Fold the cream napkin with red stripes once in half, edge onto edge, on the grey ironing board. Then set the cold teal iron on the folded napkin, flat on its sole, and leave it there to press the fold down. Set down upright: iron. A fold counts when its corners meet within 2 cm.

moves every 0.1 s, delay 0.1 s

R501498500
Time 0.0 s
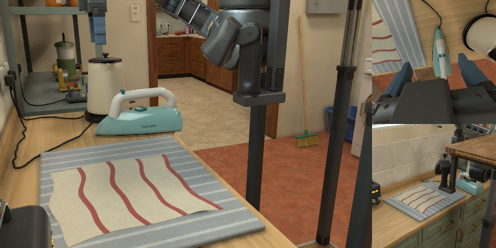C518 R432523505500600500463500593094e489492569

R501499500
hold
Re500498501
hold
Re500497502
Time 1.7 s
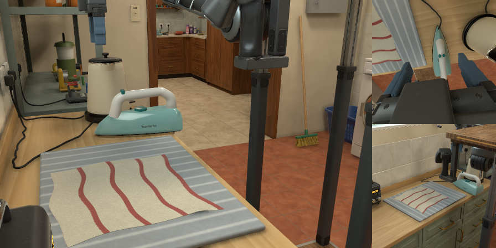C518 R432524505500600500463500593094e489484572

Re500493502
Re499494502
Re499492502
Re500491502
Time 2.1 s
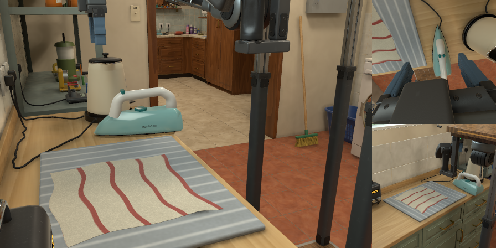C518 R432524505500600500463500593094e489481573

Re500492502
R501498500e500492502
Re500490502
Re500490501
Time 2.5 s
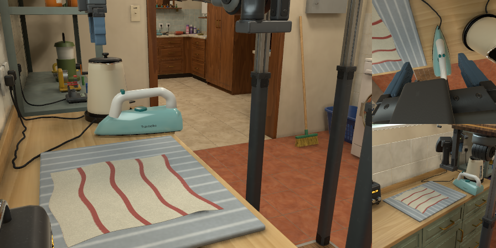C518 R432524505500600500463500593094e489477574

Re500492501
Re500492501
Re500490501
Re500490501
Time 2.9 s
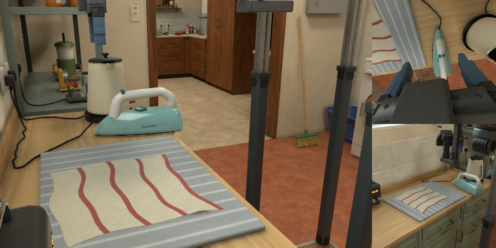C518 R432524505500600500463500593094e489473575

Re500491501
Re500492501
Re500495501
R501497500e500498499
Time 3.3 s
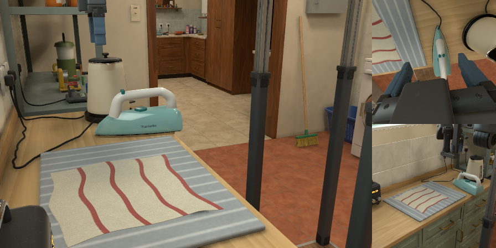C518 R432524505500600500462500593094e489469575

Re500494499
hold
Re500495499
R501498499
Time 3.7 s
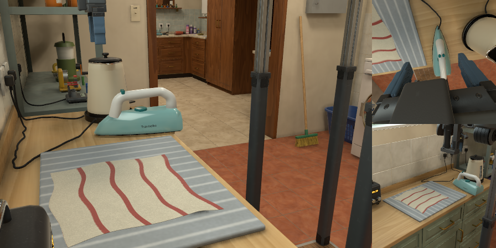C518 R432523505500600500462500593094e489467575

Re500496500
hold
R501497500
hold
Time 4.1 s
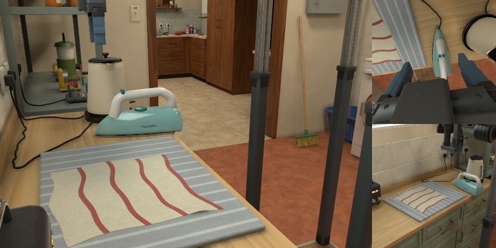C518 R432523505500600500462500593094e489466575

hold
R507504494500500500496
R514512487500500500488
R521520479
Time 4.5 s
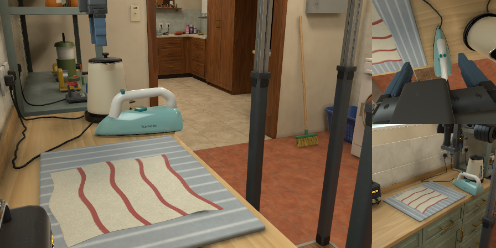C518 R433525503500600500463500593094e489467575

R525525474500499500481
R528527472
R529528471499499500491e492520491
R528528471499499500500
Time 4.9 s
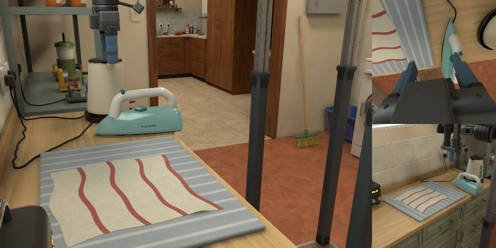C518 R444537492500600500462500592069e487475573

R528529471500499500492
R528529472500498500500
R528528472499498500492
R529529473
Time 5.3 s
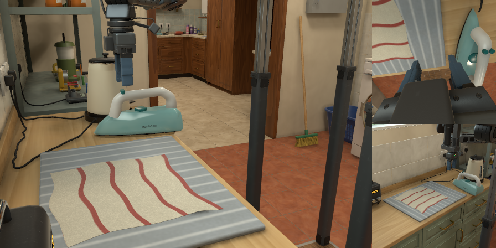C518 R456550480500600499459501591053e483485567

R529530474500500500496
R528531476
R528531478500500500496
R529532480
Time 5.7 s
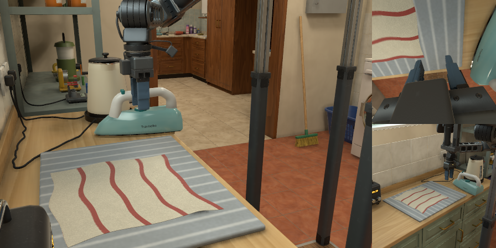C518 R468564469501600499459501591042e480498560

R527530482
R521523486
R515515491
R508508496
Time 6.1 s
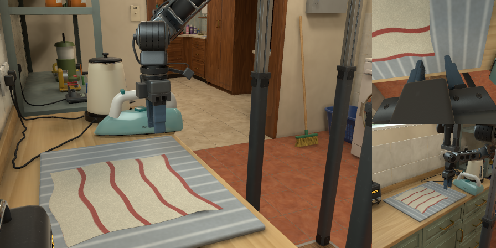C518 R478576462501600499459501591042e480510553

hold
R501499500
R501498500
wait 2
R501497500
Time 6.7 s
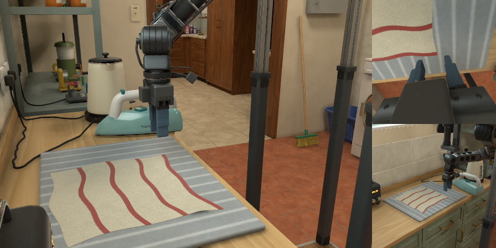C518 R479577462501600499459501591042e481512552

hold
hold
hold
R502507500
R503516499499499501500
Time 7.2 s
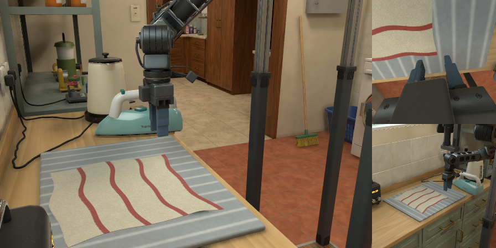C518 R479577462501600499459501591042e481512552

R503524499
R502528499
R501525499
R501517499500500500500
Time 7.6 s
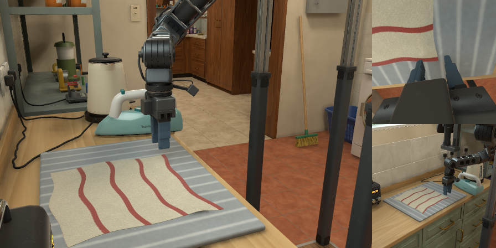C518 R480587461500600498458502591042e483515552

R501508500
hold
hold
hold
R501499500
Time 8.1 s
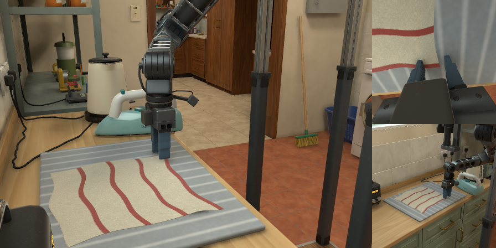C518 R480592461500600498458502591042e484517551

R501500500
hold
R501500500
R501501500
hold
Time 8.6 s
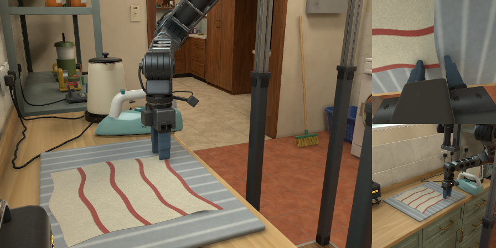C518 R480593461500600498458502591042e484517551

hold
hold
hold
R501500500
R501501500
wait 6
R501500500500500500500
hold
hold
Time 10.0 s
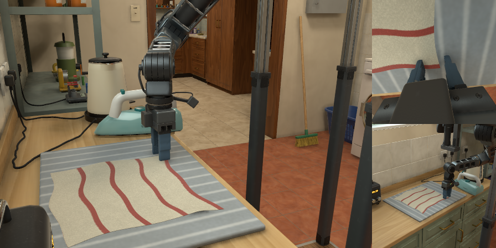C518 R480593461500600498458502591042e484517551

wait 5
R501500500499500500500
hold
hold
hold
R501501500
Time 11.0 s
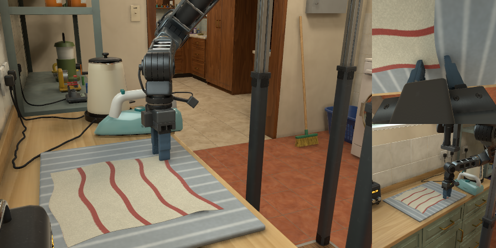C518 R480593461500600497458503591042e485517551

hold
hold
R501501500500500500460
hold
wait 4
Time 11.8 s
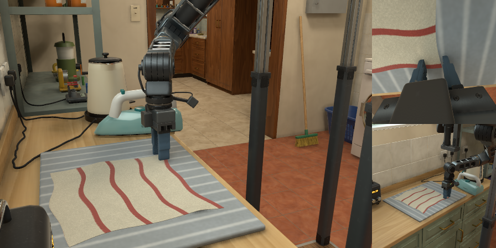C518 R480593461501600497458503591026e485517551

hold
hold
hold
hold
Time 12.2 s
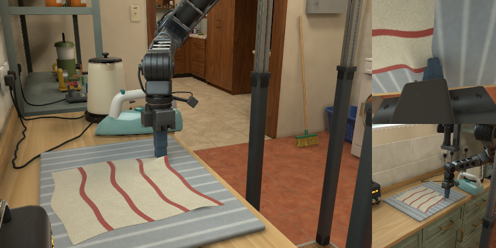C518 R480593461501600497458503591000e485517551

hold
hold
hold
hold
hold
hold
hold
hold
hold
hold
hold
hold
hold
hold
hold
hold
R501501500
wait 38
R501500500
R501498500
R501496500
R501494500
R501493500
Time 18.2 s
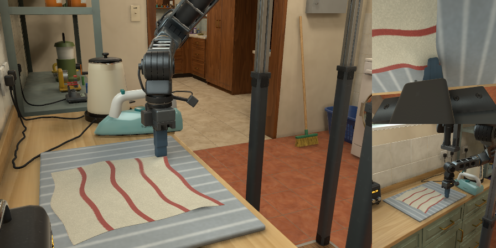C518 R480592461501600497458503591000e484517551

R501494500
R501496500
hold
R501498500500500500513
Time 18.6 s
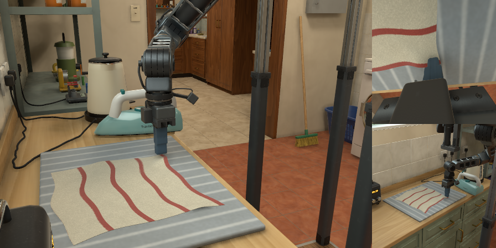C518 R480591461501600497458503591000e484516552

R500495500
R500490499501500500540
R499488498501500500540
R498490498500501500540
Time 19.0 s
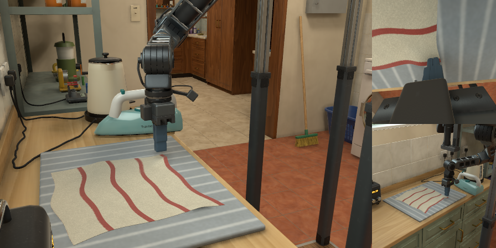C518 R480588461501600498458502591004e483516551

R498493499500501500540
R500496500500500500539
R501498500
hold
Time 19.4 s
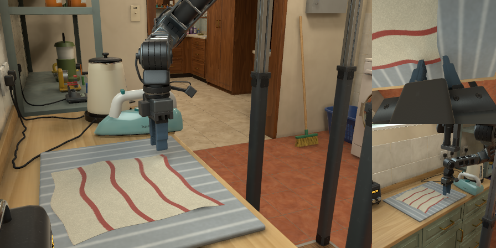C518 R479586460501600498458502591040e483515551

hold
hold
hold
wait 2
R501506500
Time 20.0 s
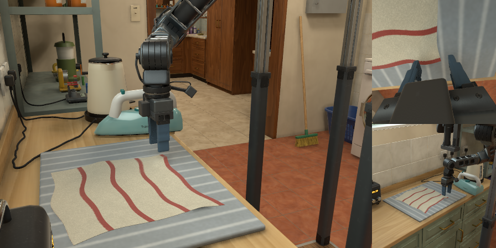C518 R479586460501600498458502591057e483515551

R501513500
R501515500
R501513499
R501507499
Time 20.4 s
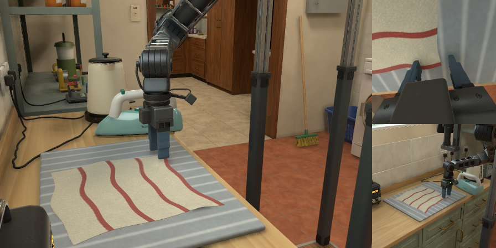C518 R479592460501600498458502591057e484517550

R501501500
hold
hold
R501499500
R501500500
R501501500
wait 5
R501501500500500500460
R501501500500500500460
R501501500500500500460
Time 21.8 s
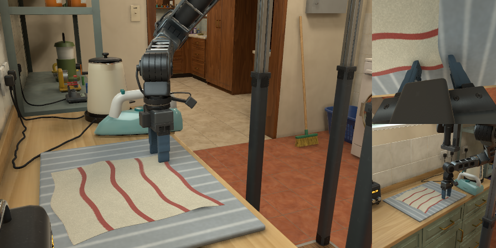C518 R479593460501600498458502591057e484518550

R501501500500500500460
R501501501501500500460
R500501501501500500490
R500501501501500500490
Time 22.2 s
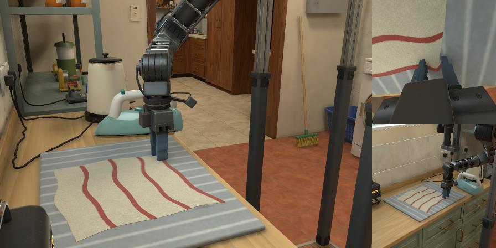C518 R479593460501600498458503591027e484518550

R501501501500500500491
R501502501500500500495
hold
R501502500501500500495
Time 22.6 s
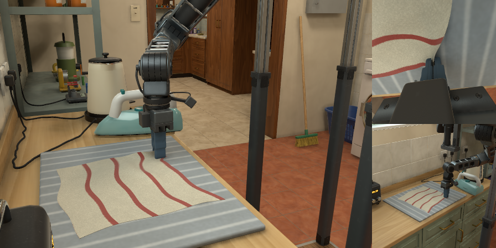C518 R479593460501600498458503591010e484517550

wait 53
R501501501
R501500501
R501499501
R501497500
R501494500
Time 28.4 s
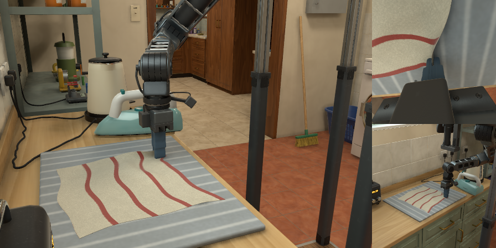C518 R479593460501600498458502591002e483518550

R501492500
R501494500
R501497500
hold
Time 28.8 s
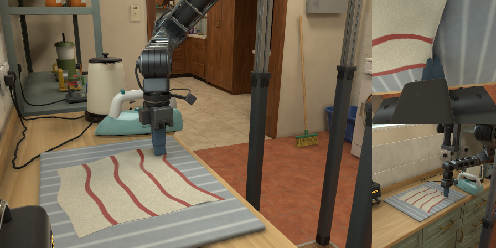C518 R479591460501600499458502591002e483517550

hold
R501496500500504501500
R501492499500509501500
R503485495501511501500
R504478489501510501500
